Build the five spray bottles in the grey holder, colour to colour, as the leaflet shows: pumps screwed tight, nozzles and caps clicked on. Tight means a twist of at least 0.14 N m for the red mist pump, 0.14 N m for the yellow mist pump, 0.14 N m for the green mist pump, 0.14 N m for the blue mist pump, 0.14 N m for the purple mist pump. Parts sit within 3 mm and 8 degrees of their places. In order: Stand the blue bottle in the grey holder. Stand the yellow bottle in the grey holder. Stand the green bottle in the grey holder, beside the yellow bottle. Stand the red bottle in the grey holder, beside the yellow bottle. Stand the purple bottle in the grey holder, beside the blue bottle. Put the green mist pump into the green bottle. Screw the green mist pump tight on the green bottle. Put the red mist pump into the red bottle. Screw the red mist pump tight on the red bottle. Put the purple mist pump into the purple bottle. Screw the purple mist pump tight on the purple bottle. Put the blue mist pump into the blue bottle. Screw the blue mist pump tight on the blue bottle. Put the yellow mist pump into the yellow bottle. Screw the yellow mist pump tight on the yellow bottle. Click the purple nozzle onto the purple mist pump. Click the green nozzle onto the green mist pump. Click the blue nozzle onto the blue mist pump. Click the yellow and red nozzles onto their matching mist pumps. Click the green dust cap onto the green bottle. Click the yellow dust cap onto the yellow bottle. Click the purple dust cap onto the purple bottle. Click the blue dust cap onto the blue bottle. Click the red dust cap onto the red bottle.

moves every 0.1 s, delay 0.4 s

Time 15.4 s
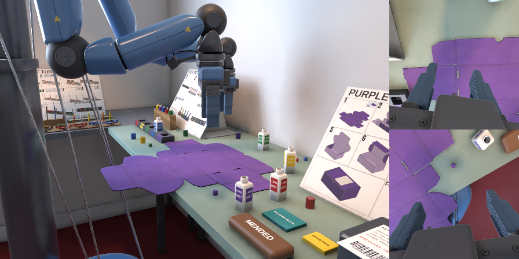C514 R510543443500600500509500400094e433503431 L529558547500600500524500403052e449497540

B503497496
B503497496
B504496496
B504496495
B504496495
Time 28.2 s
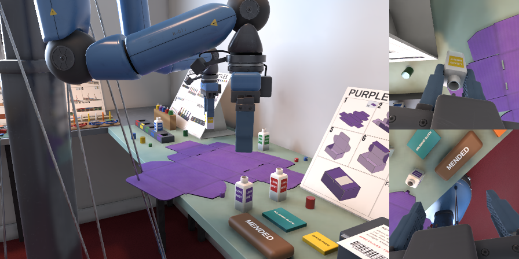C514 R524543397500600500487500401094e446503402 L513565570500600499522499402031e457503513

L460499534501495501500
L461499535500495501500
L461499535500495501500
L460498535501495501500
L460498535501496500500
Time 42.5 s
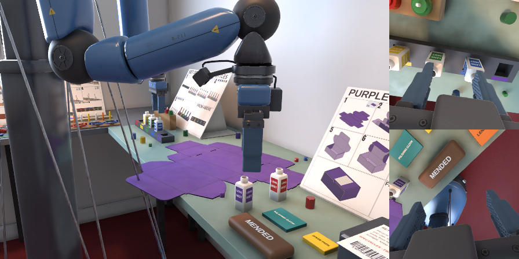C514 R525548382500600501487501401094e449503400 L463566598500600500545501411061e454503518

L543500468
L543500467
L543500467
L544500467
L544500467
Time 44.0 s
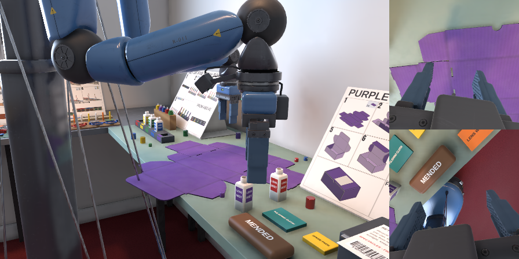C514 R526549377500600500487500401094e450503399 L533565541499600501545501411061e458503511

L509500446
L509500446
L508500446
L508499446
L509499446
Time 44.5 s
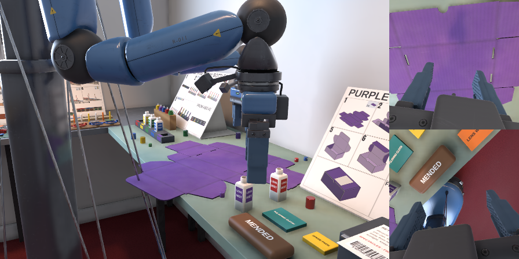C514 R526549377500600500487500401094e450503399 L541565513500600501545501411061e462503509

L509499446
L508500446
L508500445
L509499445
L509499446
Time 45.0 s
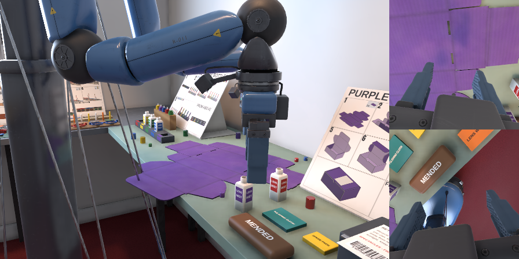C514 R526549377500600500487500401094e450503399 L546565483500600501545501411061e469502504

L508500446
L507502451
L506505459
L504506472
hold
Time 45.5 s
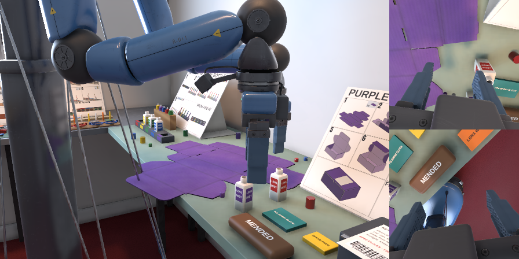C514 R526549377500600500487500401094e450503399 L550565453500600501545501411061e482497492

L501500499
hold
hold
L498513505500494500491
L498525509500488500500
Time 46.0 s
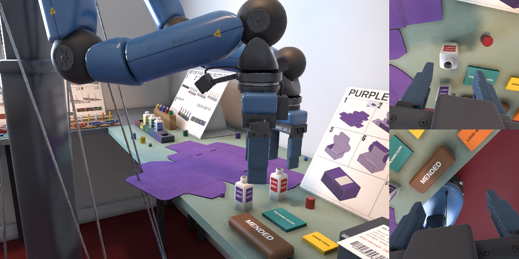C514 R526549377500600500487500401094e450503399 L553567434500600501545501411061e491490481

L499527507499491500500
L499523502
L499513500
L500503499
hold
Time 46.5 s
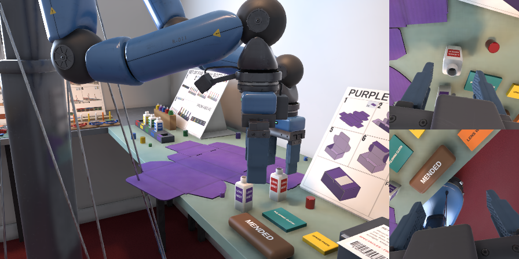C514 R526549377500600500487500401094e450503399 L553572437500600500553501415055e491490482

L500499500500500500460
L500500500500500500460
L500500500500500500460
hold
L500500500500500500460
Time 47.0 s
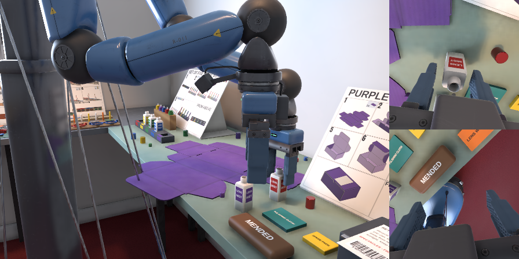C514 R526549377500600500487500401094e450503399 L553579437500600500555500416052e493489481

L499500500500500500465
L500498500
L500487500
L500476500
L500472501
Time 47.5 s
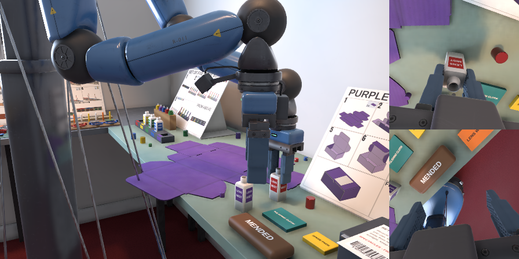C514 R526549377500600500487500401094e450503399 L553579437500600500555500417031e493489480

L499475501
L499484500
hold
hold
hold
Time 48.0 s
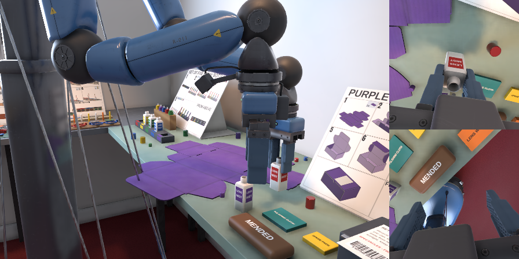C514 R526549377500600500487500401094e450503399 L553570437500600499555499417031e490491483

hold
hold
B499502503
B497506512
B493513525
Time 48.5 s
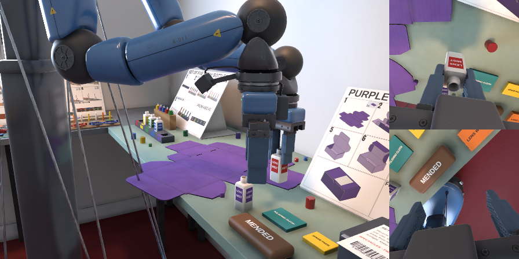C514 R526549377500600500487500401094e450503399 L552566437500600500555500417031e489492483

B489519538
B485525549
B482530559
B480533566
L499499501 B479534570
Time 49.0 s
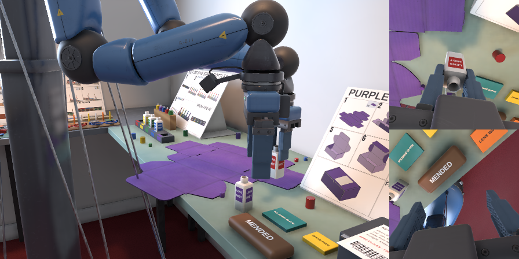C514 R529550386500600501493501400094e451503403 L552567447500600500560500420031e487492489

B478535573
B478535573
B479534570
B481532564
B483528557
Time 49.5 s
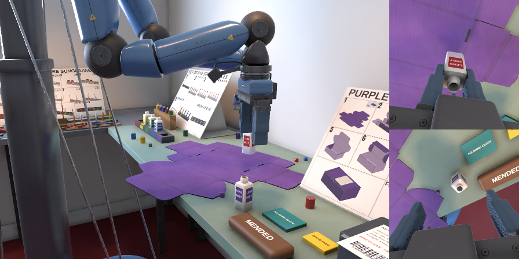C514 R534549433500600500517500402094e454503428 L541567498500600499577500437031e469492519

L500499499501500500500 B487523547
B490518536
B494511523
B497504510
hold
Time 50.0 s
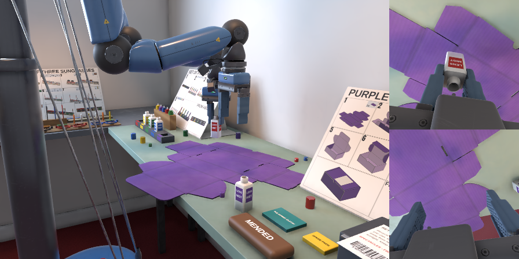C514 R527549478500600500541500409094e451503455 L518566543500600499591499458031e442492547

hold
hold
hold
hold
L496483504500502500500
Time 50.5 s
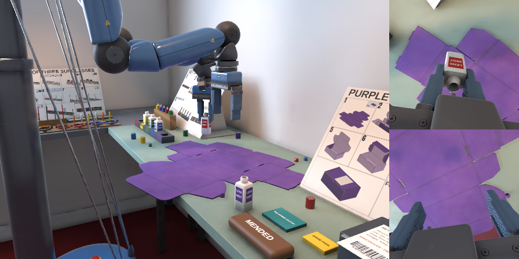C514 R524549488500600500546500411094e449503462 L511566552500600500593500463031e433492553

L492469509500503500500
L483469519500504500500
L474476529500506500500
L468486536500507501500
L465495539500508501500
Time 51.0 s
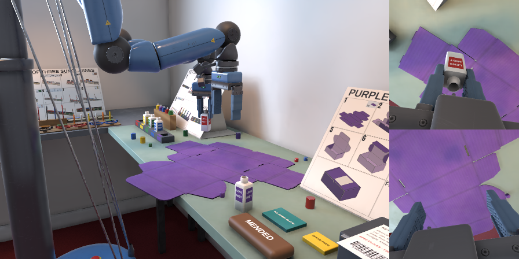C514 R524549488500600500546500411094e449503462 L510561553500600500592500461031e432492554

L465500540500509500500
L466500540501509500500
L466500539501509501500
L465500539500509501500
L465500539500510500500
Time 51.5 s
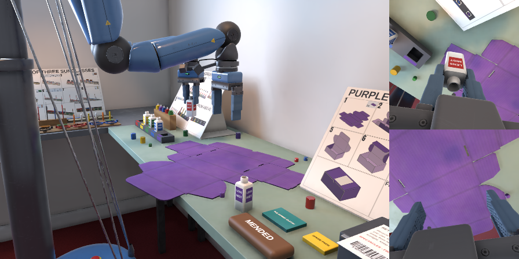C514 R524549488500600500546500411094e449503462 L495552571501600499586499450031e418499558

L466501539501510500500
L466501539501510500500
L465500539501510501500
L465500540501509501500
L466500539500509500500
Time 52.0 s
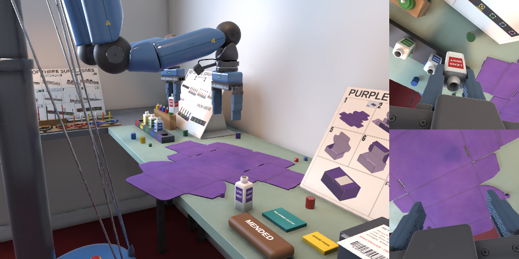C514 R524549488500600500546500411094e449503462 L476553593501600499576499435031e404502561

L466500539500510500500
L466500540501509501500
L466501540501508501500
L466504539501508500500
L468513536501507500500
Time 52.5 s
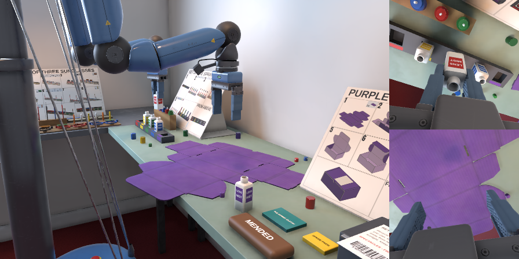C514 R524549488500600500546500411094e449503462 L457553614501600499562498422031e398503562

L473522532501506501500
L482529521501505501500
L491531511501504500500
L497519504
L500506501
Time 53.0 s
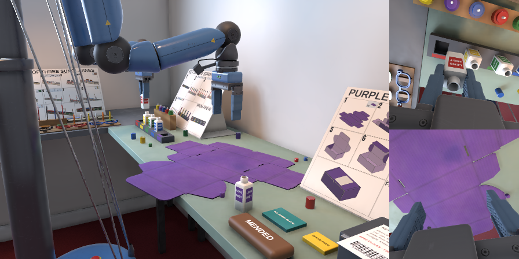C514 R524549488500600500546500411094e449503462 L439557635501600499550499413031e397502567

hold
hold
L500513499
L500526499
L500525499500501500500
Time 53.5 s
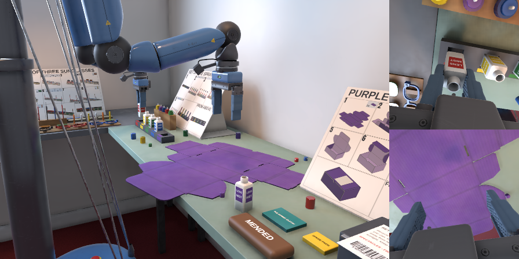C514 R524549488500600500546500411094e449503462 L436567639500600500546500411031e397502569

L500516500
L500507500500500500500
hold
hold
L500500499500500500521
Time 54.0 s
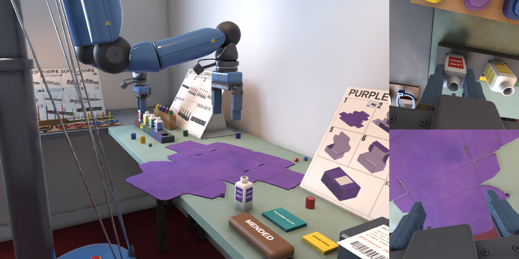C514 R524549488500600500546500411094e449503462 L436576639500600500545500411031e398501570

hold
L500500500
hold
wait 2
R500500497500500500475 L500498500
R502504482 L500488500
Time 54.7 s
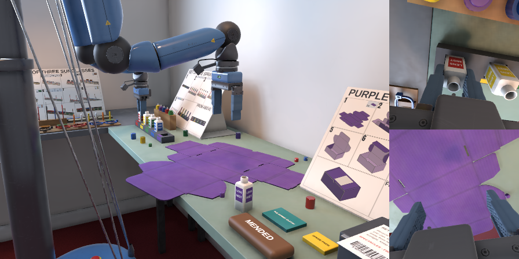C514 R524549488500600500546500411094e449503462 L436578639500600500545500411033e398501571

R503507465 L499477500
R504510453 L499468499
R504511448 L500464499
R504511446 L500467500
R505511446 L500475500
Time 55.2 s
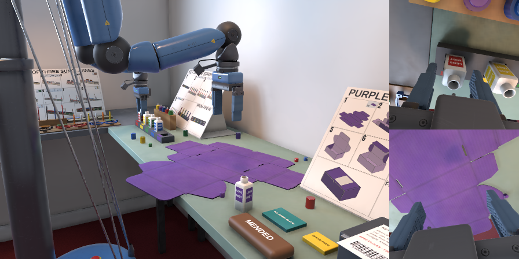C514 R524550484500600500546500411093e449503462 L436575639500600500545500411052e398501570

R505511446 L500487500
R505512446
R505512446
R505512447
R504514454 L500499500
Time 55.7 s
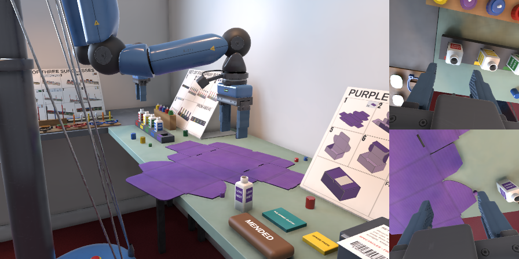C514 R527556456500600501546501411069e447503458 L435558639500600500545500411052e397502569

R504515464
R502509481
R501502494
R500500500
hold
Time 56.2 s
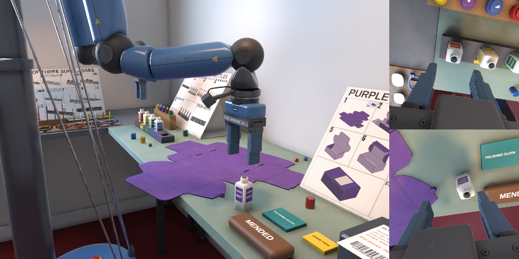C514 R529563428500600501546501411069e454502453 L436557639500600500545500411052e397502569

hold
hold
hold
hold
L501500500
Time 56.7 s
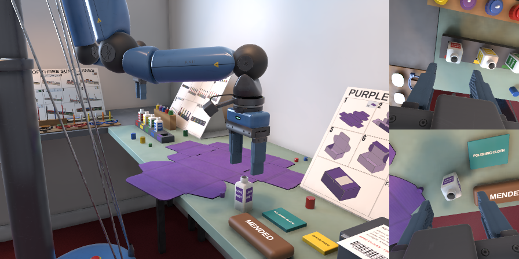C514 R530565423500600500546500411069e455501452 L436557639500600500545500411052e397502569

hold
hold
hold
R499515502500489500483
R498529504500480500500
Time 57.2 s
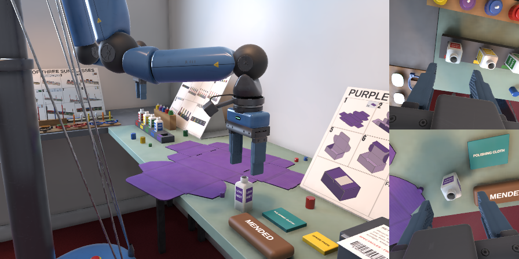C514 R530565423500600500546500411069e455502452 L436557639500600500545500411052e397502569

R498530503500486500500
R500524501
R500514500500499499460
R500504500500500499460
R500500500500500500462
hold
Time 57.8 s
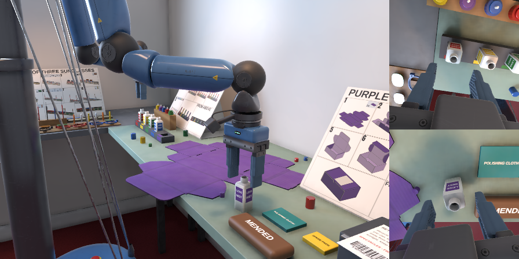C514 R529575424500600500562500422055e456501452 L436557639500600500545500411052e397502569

hold
R500497499
R500487499
R500476500
R499472501
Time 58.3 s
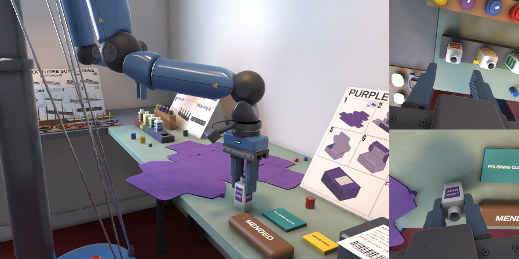C514 R529579424500600500563500422031e457501452 L436557639500600500545500411052e397502569

R499475500
R499485500
R500495500
hold
hold
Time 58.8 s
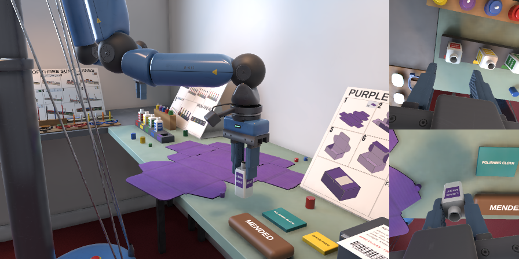C514 R529569424500600500563500422031e455502452 L436557639500600500545500411052e397502569

R494500516
R486499534500501500500
R482498544
R480499548500501500500
R480499549500502500500
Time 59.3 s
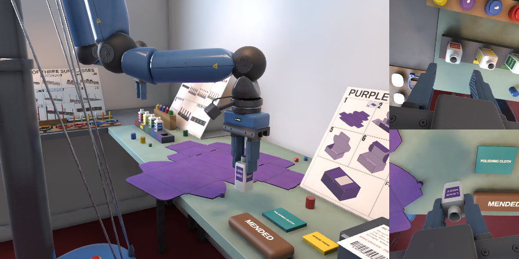C514 R529566425500600500563500422031e455502452 L436557639500600500545500411052e397502569

R480499549501502500500
R480500549501502500500
R480500549501502500500
R481499550501502500500
R481499550501502500500
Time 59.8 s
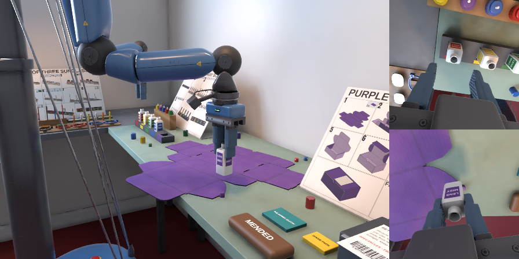C514 R519566450500600499561499420031e441503458 L436558639500600500545500411052e397502569

R480499550501503500500
R480499550501503500500
R480499549501502501500
R481499550501502501500
R481499550501503500500
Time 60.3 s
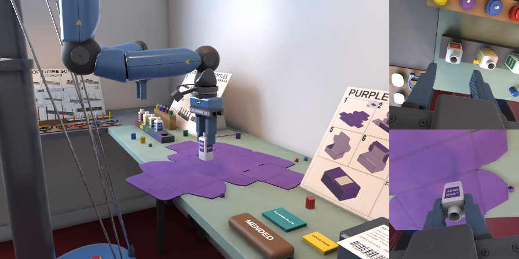C514 R508565478500600499557499418031e431503457 L436557639500600500545500411052e397502569

R480499550501503500500
R480499551501502501500
R480499551501502501500
R481498550501503500500
R481498550
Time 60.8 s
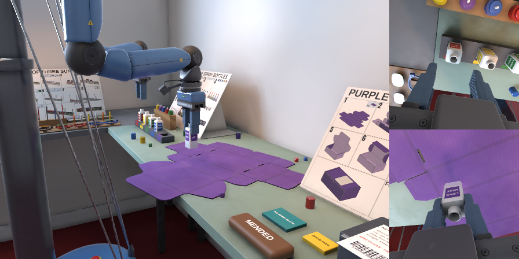C514 R497565505501600499553499415031e434503455 L436557639500600500545500411052e397502569

R481499551501502501500
R481499551501502501500
R480498551500502501500
R480498551500502500500
R481499550501502500500
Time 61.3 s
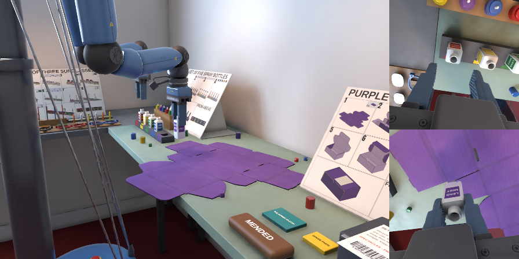C514 R486564533501600499550499413031e442503464 L436557639500600500545500411052e397502569

R481500549
R484505540501501500500
R488509530
R494507516
hold
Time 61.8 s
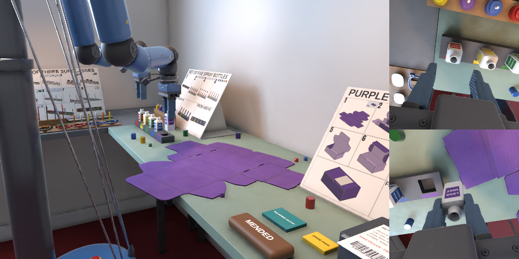C514 R475564561500600499546499411031e448499484 L436557639500600500545500411052e397502569

hold
hold
hold
hold
R499512501500501500500
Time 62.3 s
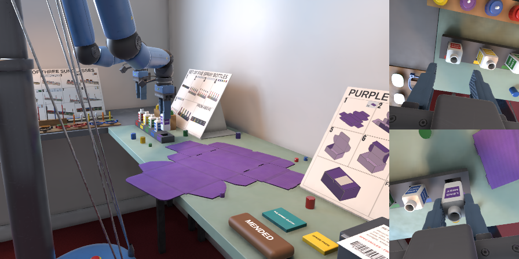C514 R470567572500600500546500411031e449495496 L436558639500600500545500411052e397502569

R499524501
R499525500500501500500
R500518499
R500509500
hold
